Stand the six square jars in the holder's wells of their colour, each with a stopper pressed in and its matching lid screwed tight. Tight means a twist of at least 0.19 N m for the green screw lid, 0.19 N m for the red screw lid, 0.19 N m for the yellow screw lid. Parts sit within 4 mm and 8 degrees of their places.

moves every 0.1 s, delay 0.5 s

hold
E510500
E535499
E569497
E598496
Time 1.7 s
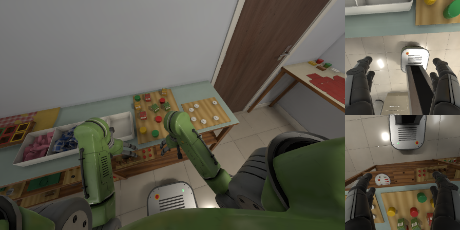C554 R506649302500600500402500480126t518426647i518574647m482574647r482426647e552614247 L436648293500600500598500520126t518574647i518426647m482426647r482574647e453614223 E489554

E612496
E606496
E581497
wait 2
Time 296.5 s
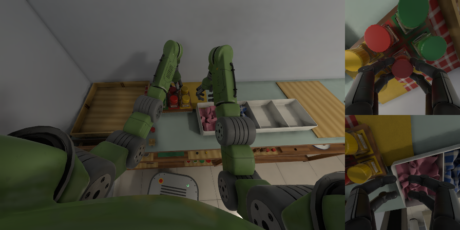C558 R551632360499600496598500482020t518482630i518518630m482518630r482482630e552588287 L502639386500600500430500571030t519522646i518476646m482477646r482522646e478595315 E509557

L499499499500546500500
L499499499501536500500
L499499498501530500500t499490497i501516495m501514496r501485495
L499499498500529500500t499489497i501518494m501516495r501483494
L499499499500529500500t499488496i501519493m501517494r501482493
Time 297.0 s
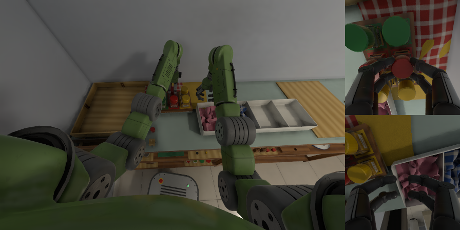C558 R551632360499600496598500482020t518482630i518518630m482518630r482482630e552588287 L502639386500600500530500595029t519522646i518476646m482477646r482522646e477590314 E509557

L499499499500528500500i501519493m501516494r501482493
L499499499500522500500i501519493m501516494r501482494e501499501
L499499499501515500500i501519493m501515495r501482494
L499499499500497500500t496489496i502520493m502514495r502482494
Li502520493m502514495r502482493
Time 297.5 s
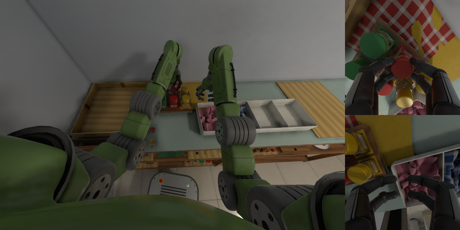C558 R551632360499600496598500482020t518482630i518518630m482518630r482482630e552588287 L502639386500600500579500562029t519522646i518476646m482477646r482523646e477587313 E509557

Li502519493m502514495r502482494
Li502519493m502515495r502483494
Li502519493m502515495r502483494
Lt499492497i502514496m502510497r502488496
Lt499498499i501504499m500503499r500496499
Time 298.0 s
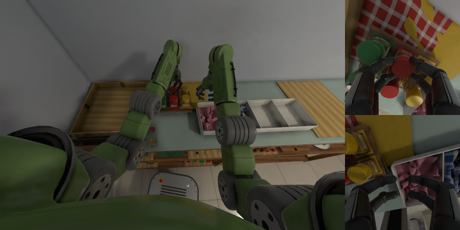C558 R551631360499600496598500482020t518482630i518518630m482518630r482482630e552588287 L502638386501600500585500552029t521522646i518477646m482479645r482522646e477587314 E509557

L499497499t500501500i500499500m500499500r500501500
L499494499t499501500i500499500m500498500r500501500
L499489499t499502500i500498500m500498500r500501500
L500482499t499502500i500498500m500498500r500502500
L498479498t499507500i500494500m500494500r500506500
L490484497t498507500i500492500m500492500r500507500
L478491497i500495500m500494501
L461492498e482500498
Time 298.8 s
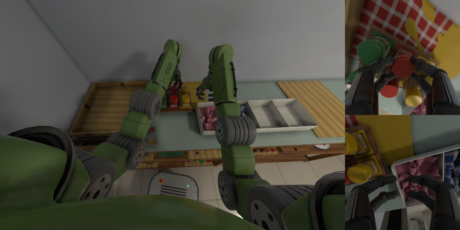C558 R551631360499600496598500482020t518482630i518518630m482518630r482482630e552588287 L502637386500600499586500551033t521524646i518475646m482476646r482524646e477586313 E509557

L446488498e475502497
L440486497e472499498
L438486497e472497499
L439488497e473497500
L444492497e476497501
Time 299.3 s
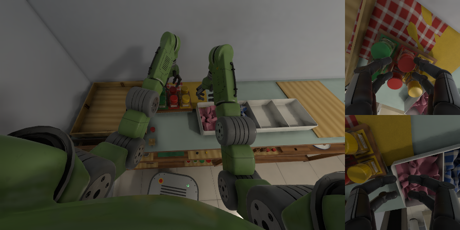C558 R551631360499600496598500482020t518482630i518518630m482518630r482482630e552588288 L495629386501600500586500551048t519532646i518468646m482469646r482531646e472582313 E509557

L460499497
L477504498
L490503499
L498500499500500501500
L501499498
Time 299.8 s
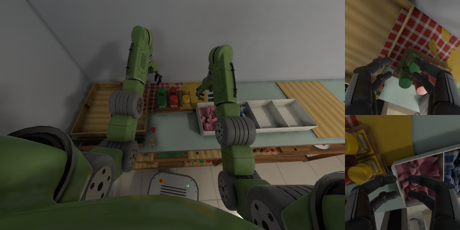C558 R551632360499600496598500482020t518482630i518518630m482518630r482482630e552588287 L463624385501600500586499551048t519532646i518468646m482468647r482532646e457583311 E509557

hold
hold
hold
hold
hold
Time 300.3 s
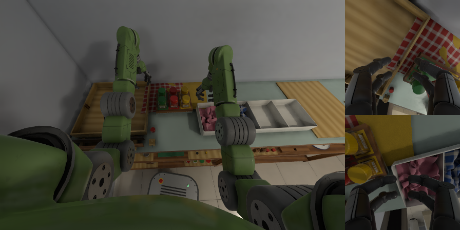C558 R551632360500600496598500482020t518482630i518518630m482518630r482482630e552588287 L454625385500600500586500551048t519532646i518468646m482468647r482532646e455583310 E509557

hold
hold
hold
hold
hold
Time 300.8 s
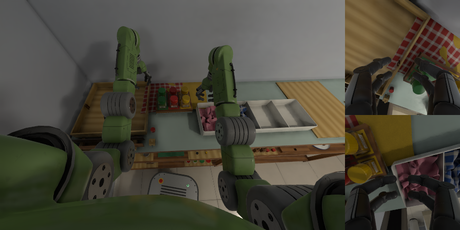C558 R551632360500600496598500482020t518482630i518518630m482518630r482482630e552588287 L454625385500600500586500551048t519532646i518468646m482468647r482532646e455583310 E509557

hold
hold
hold
hold
hold
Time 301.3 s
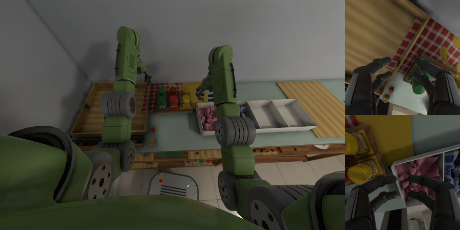C558 R551632360500600496598500482020t518482630i518518630m482518630r482482630e552588287 L454625385500600500586500551048t519532646i518468646m482468647r482532646e455583310 E509557

done
